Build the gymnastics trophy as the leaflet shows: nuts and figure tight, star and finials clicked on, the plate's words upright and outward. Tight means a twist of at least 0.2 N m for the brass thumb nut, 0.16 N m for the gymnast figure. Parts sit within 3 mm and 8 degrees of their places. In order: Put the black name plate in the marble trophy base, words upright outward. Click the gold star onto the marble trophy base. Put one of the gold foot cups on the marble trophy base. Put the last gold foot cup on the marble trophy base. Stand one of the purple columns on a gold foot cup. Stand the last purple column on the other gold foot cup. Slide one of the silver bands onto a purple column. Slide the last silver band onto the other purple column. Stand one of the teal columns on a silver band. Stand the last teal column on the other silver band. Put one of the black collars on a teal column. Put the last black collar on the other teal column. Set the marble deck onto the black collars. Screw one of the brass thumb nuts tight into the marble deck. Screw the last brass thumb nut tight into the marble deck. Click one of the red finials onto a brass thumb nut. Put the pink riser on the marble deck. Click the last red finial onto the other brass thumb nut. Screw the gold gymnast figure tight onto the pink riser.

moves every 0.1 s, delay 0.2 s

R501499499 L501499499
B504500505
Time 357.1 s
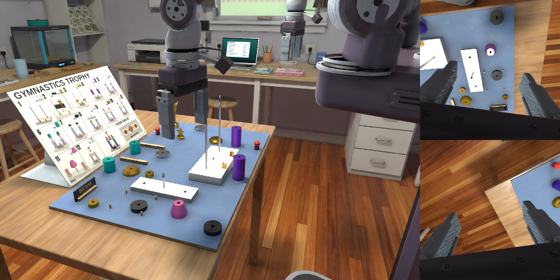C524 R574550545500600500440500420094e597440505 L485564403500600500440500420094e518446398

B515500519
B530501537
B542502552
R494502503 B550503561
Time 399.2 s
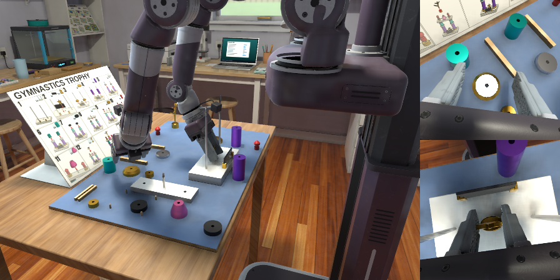C524 R504611464547586483466500406035e499496477 L437607458470571564591500542072e481502413

R501504500
R501506500
hold
R501507501
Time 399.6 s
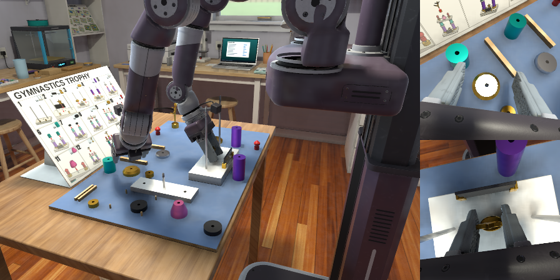C524 R504612463548586483466501406035e499497476 L437607458470571564591500542072e481503413

R501507501500500501500
hold
hold
hold
R501505501
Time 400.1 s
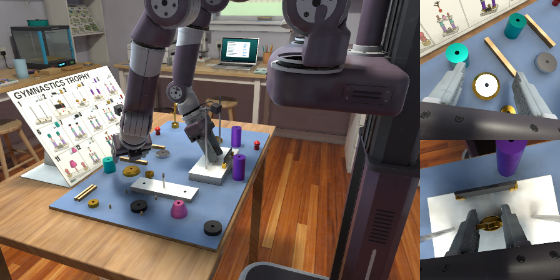C524 R503612463547587483466500406035e499497477 L437607457470571564591500542072e481503413

R501504501
R502502501
R502501501
R502500501
hold
R502499501
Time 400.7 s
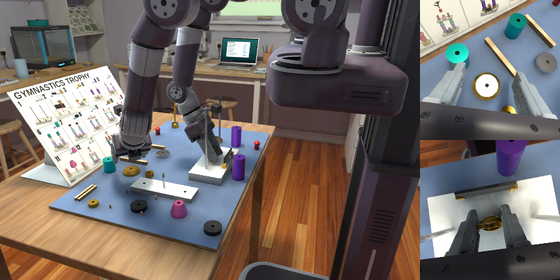C524 R503612463547587483466500406035e499497477 L437607458470571564591500542072e481503413

hold
hold
R502499501500500500509
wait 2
R502499501500500500509
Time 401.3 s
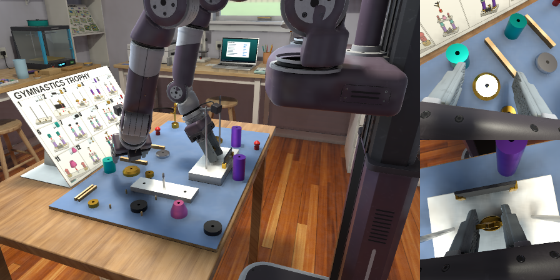C524 R503612463547587483466500406035e499497476 L437607458470571564591500542072e481502413

hold
R501498501500500500509
hold
R501497500500500500509
R502496500
R502496500500500500509
hold
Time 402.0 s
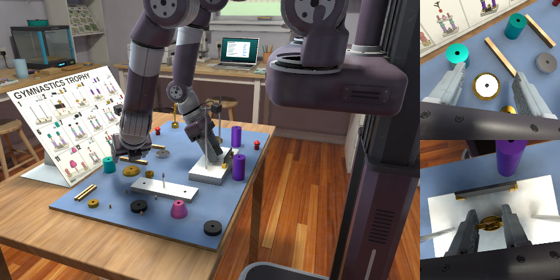C524 R503612463547587483466500406036e499496476 L437607458470571564591500542072e481502413

hold
hold
R501498500500500500514
R501498500500500500512
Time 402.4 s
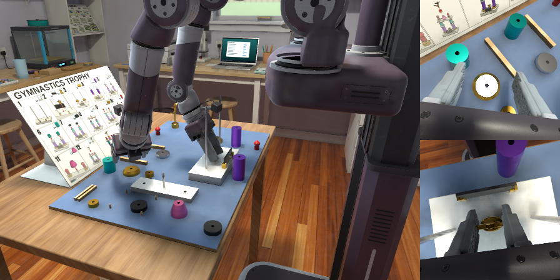C524 R504611463547587483466500406036e500496476 L437607458470571564591500542072e481502413

hold
hold
R500499501
hold
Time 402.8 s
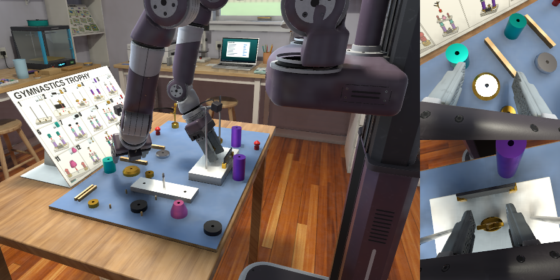C524 R504611463547587483466500406048e500495476 L437607458470571564591500542072e481502413

R499495501
R498491501
R495486502
R492482503
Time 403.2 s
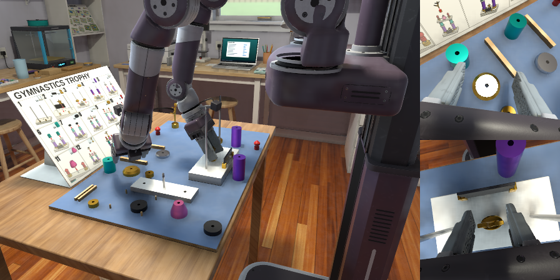C524 R503609464547587483466500406048e500495476 L437607458470571564591500542072e481502413

R488478505
R484475508
R482475511500501500524
R483478512500502499500
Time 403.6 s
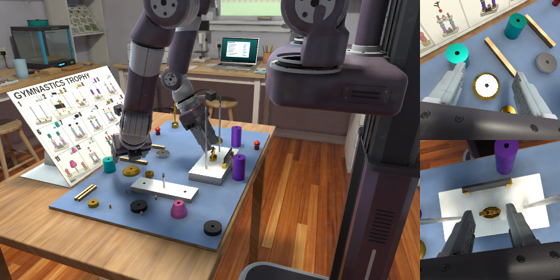C524 R500603465547587483466500406048e500489478 L437607458470571564591500542072e481502413

R487482515499506498500
R494488519499511498500
R499493523499514498500
R502495525499516497500
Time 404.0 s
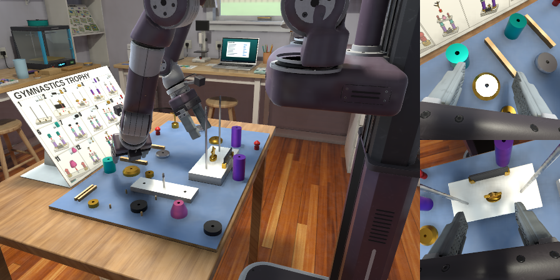C524 R492593471547586479460500409072e500484483 L437607458470571564591500542072e481502413

R502496526498517497500
R502497526498517497500
R503497527498517497500
R503496527498517498500
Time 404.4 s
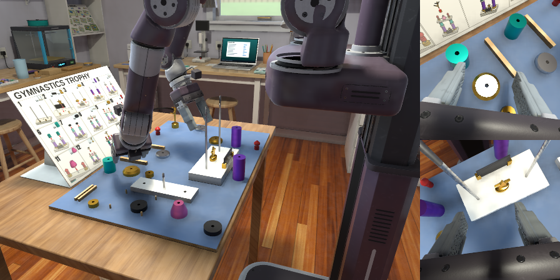C524 R492591480544584468442500419072e501483495 L437607458470571564591500542072e481502413

R503495527498517498500
R503496526498517498500
R503498524497517498500
R505501520497517498500
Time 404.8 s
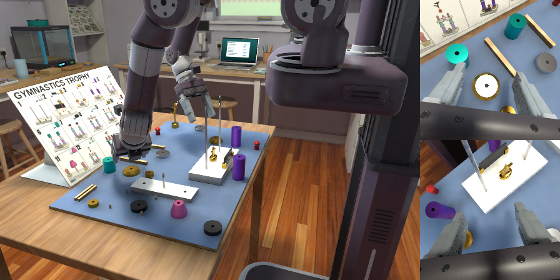C524 R493590493536581453421500439072e504483508 L437607458470571564591500542072e481502413

R507504515497517498500
R509507511498517499500
R510508510498517499500
R511509509498517499500
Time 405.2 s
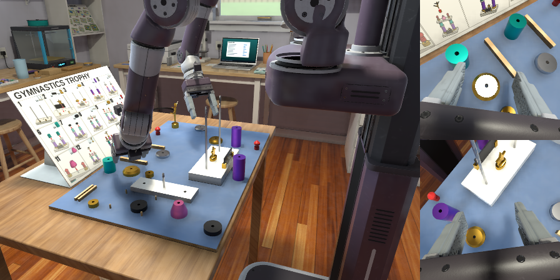C524 R495591501525577442408500460072e507484520 L437607458470571564591500542072e481502413

R510509509497517500500
R509509510497517500500
R509509510497517500500
R510509509497517500500
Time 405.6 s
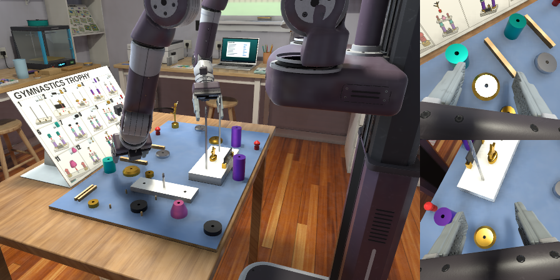C524 R499595505510575434401500485072e512487528 L437607458470571564591500542072e481502413

R509509509498516500500
R508509509498514500500
R506512506498511500500
R504516504499507500500
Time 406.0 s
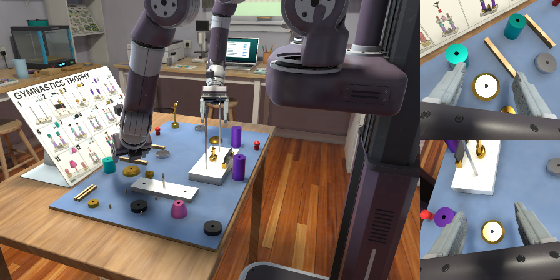C524 R502599509496572431400500506072e518490537 L437607458470571564591500542072e481502413

R502518501
R501516499
R500511499
R501505499
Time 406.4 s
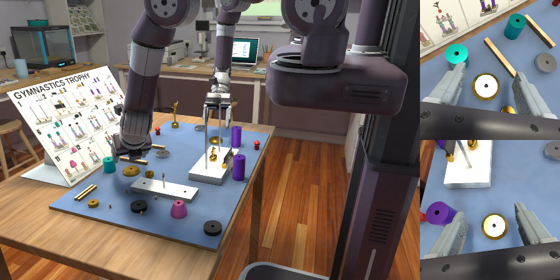C524 R503606511488571430401500517072e521497541 L437607458470571564591500542072e481502413

R501502499
Re495500507
Re495498507
Re495497507
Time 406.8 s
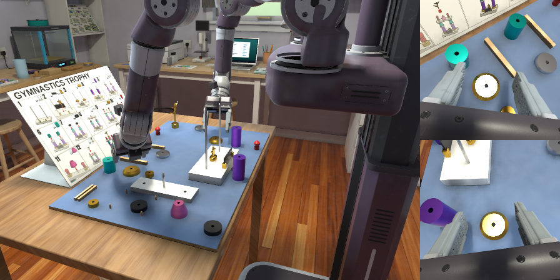C524 R503609511488571430401500517072e521500541 L437607458470571564591500542072e481502413

Re495497507
Re495497507
hold
hold
R501499499
Re493497505
Re493497505
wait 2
R500499499 L500500500
L500501500
L501505500
R501499499 L501509500
L501512500
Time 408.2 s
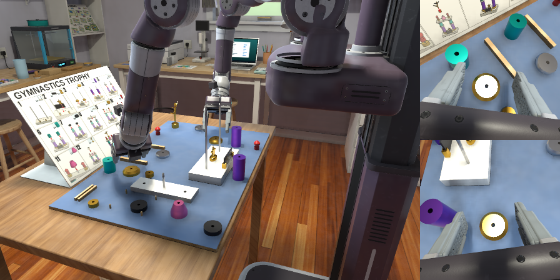C524 R503609510488571430401500517072e521500540 L437608458470571564591500542072e481503413

L501512499
L502512499
L501511499
L500509499
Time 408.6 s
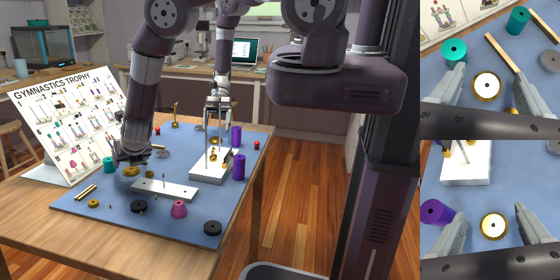C524 R503609510488571430401500517072e521500540 L437613458470571564591500542072e480508414

L500506499
L501504499
hold
L501500499
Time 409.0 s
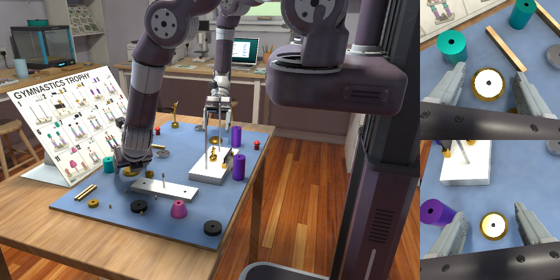C524 R503609510488571430401500517072e521500540 L437617458470571564591500542072e480512414

L501500499500500500460
L501499499500500500460
L500499499500500500460
L501499500500500500490
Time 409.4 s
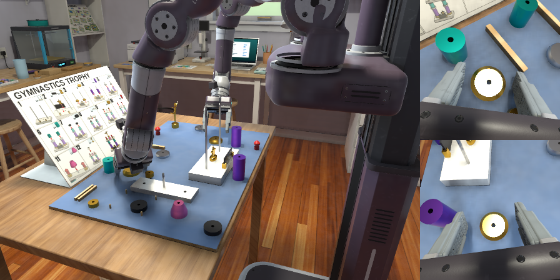C524 R503609510488571430401500517072e521500541 L437618458470571564591500542065e480513414

L501499500500500500490
L501499500500500500490
hold
hold
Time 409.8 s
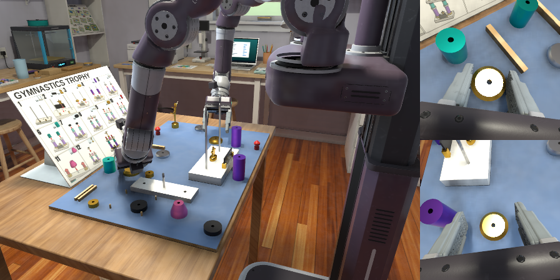C524 R503609510488571430401500517072e521500540 L437618458470571564591500542050e480512414

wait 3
L500498499
hold
L501496499
L502492500
L501486499
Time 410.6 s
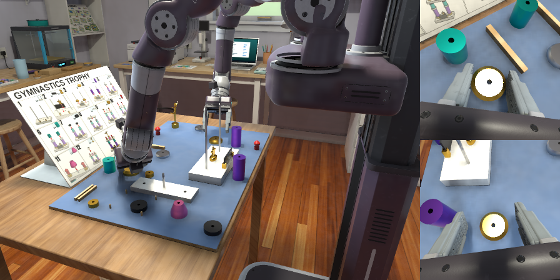C524 R503609510488571430401500517072e521500541 L437617458470571564591500542050e480512414

L501480499
L501473499
L502467499500501500500
L506464498500504500500
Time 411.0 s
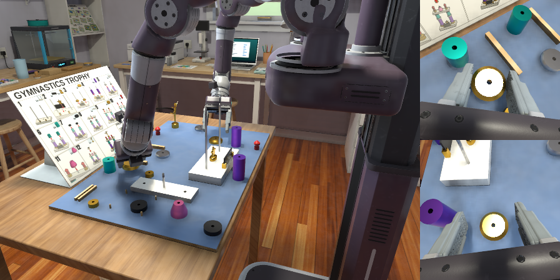C524 R503609510488571430401500517072e521500541 L437611458470571564590500543050e480507414

L511466497501507500500
L516470494501512499500
L521474492500515499500
L524477491500518499500
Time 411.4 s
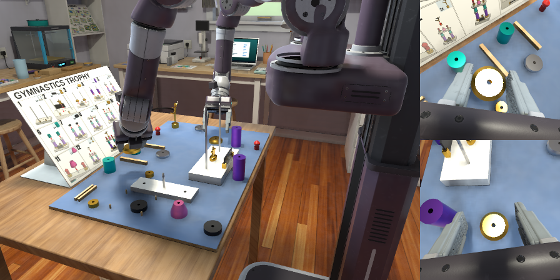C524 R503609510488571430401500517072e521500541 L440597457473571566593501537050e482494412

L526479491501519499500
L526480490501519499500
L526480490500519500500
L527480489500519500500
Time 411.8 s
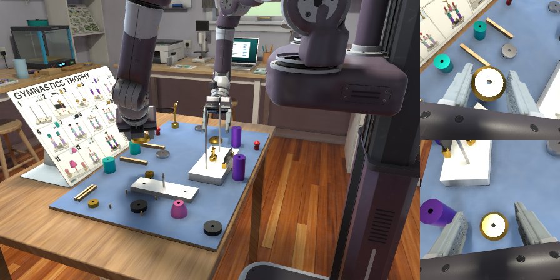C524 R503609510488571430401500517072e521500541 L450587453491571570599500513050e482484408

L527479489500519499500
L527478489500519499500
L527479489500519499500
L526480490500519499500
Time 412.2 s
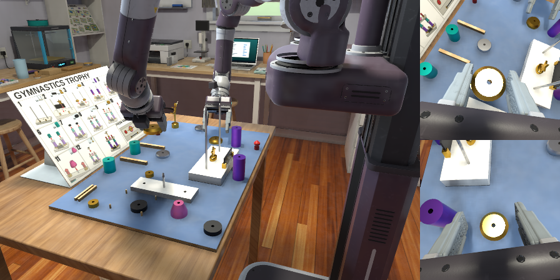C524 R503609510488571430401500517072e521500541 L459580449506571570600501490050e483476404

L527481490500519499500
L527480489500519499500
L526479488500518499500
L525479489500518500500
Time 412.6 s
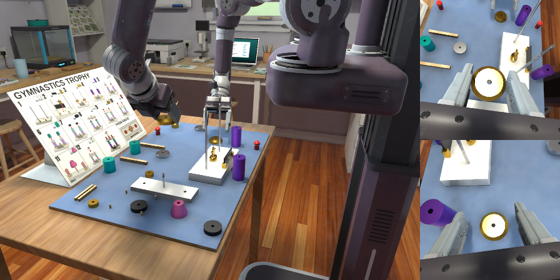C524 R503609510488571430401500517072e521500540 L470572445525571566593501464050e486469403

L525481491500518500500
L524485495500515499500
L523490499500511499500
L520495506500507499500
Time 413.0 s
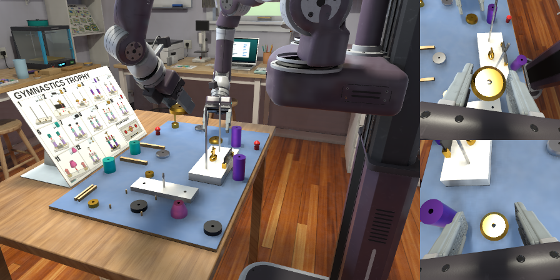C524 R503609510488571430401500517072e521500540 L482563440541571557580501440050e487460403

L518498511
L514500511
L510501509
L505500505
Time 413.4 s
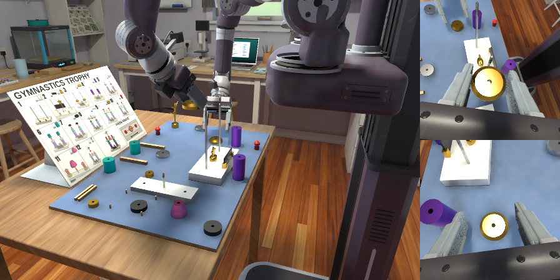C524 R503609510488571430401500517072e521500540 L489561443547571553575500434050e489457407

L503499502
Le490498502
hold
Le491499501
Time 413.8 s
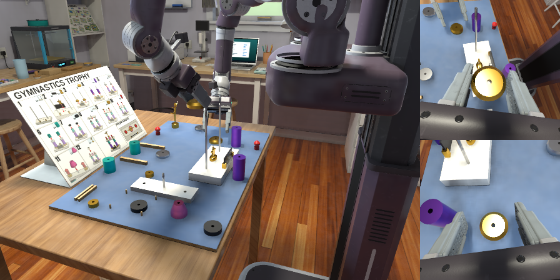C524 R503609510488571430401500517072e521500540 L491562446547571553575500434050e490457409

hold
hold
hold
L501500500500501500500
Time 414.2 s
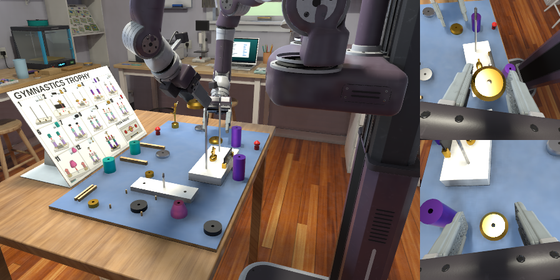C524 R503609510488571430401500517072e521500540 L491561446547571553575500434050e488456409

L502500501
L504500504
L507500507
L509500509
L511500510
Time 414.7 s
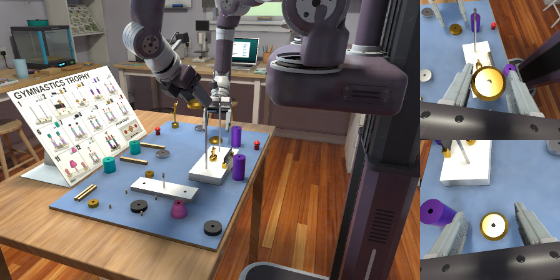C524 R503609510488571430401500517072e521500540 L492562447547571552574500433050e489456410

L510500509
L508501506
L505501503
L503502501
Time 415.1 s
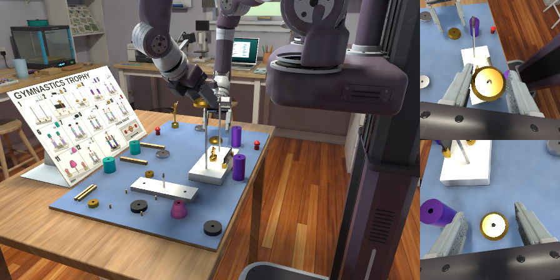C524 R503609510488571430401500517072e521500540 L495562450547571552574500433050e490456413

L501503500
L501504499
L501504499
L501504499
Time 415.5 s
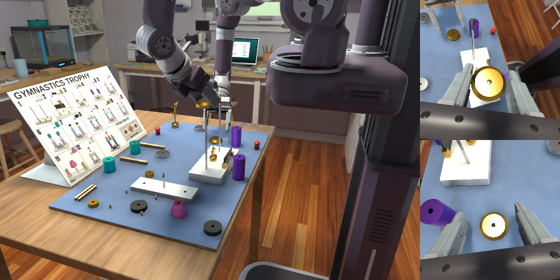C524 R503609510488571430401500517072e521500540 L497563452547571552574500433050e490457414

L501504499
L501504499
hold
L500501499
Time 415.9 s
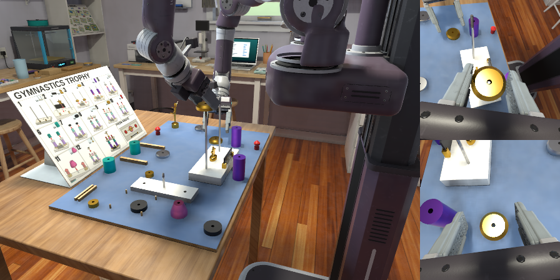C524 R503609510488571430401500517072e521500540 L497565452547571552574500433050e489458415

hold
hold
hold
hold
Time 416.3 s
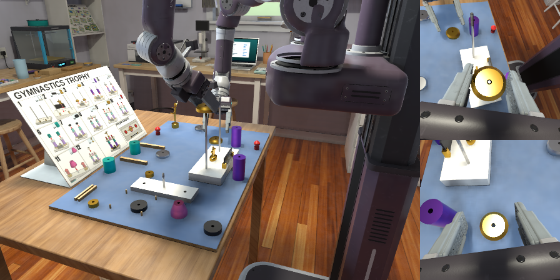C524 R503609510488571430401500517072e521500540 L497566452547571552574500433050e489459415

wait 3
L500500498
L500501499
L501503499
L501506499
L501511499
L501515500
L501520500
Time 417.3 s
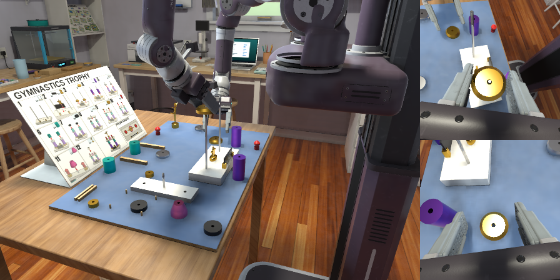C524 R503609510488571430401500517072e521500540 L497567452547571552574500433050e488461415

L501524499
L501526498
L500526498e487523503
L500526498
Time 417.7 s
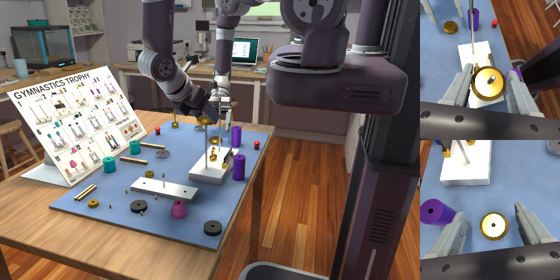C524 R503609510488571430401500517072e521500540 L497576452548571552574499433050e484468416

L500527498
L499527498
L500526498
L500525499
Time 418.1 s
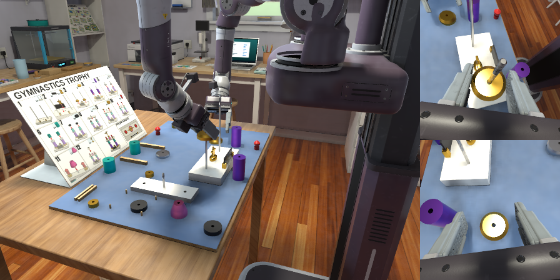C524 R503609510488571430401500517072e521500540 L497588452548570553574499433050e479479417

L501525499
L501525498
L501524499
L501521499
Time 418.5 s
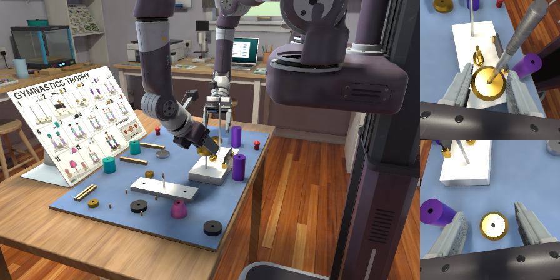C524 R503609510488571430401500517072e521500540 L497599452548571552574500433050e477490418

L500517499
L500511499
L500507499
L501505499
